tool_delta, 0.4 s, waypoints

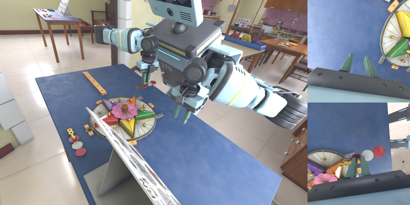R 8 401 743, 0 100 1, 81 0 59, 13. L 162 388 453, 0 100 0, -71 0 70, 34. Base. Camera 495, 8 58 81, 99 -14 0

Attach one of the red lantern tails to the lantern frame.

R492511542500499506488 L500501500 B501500500
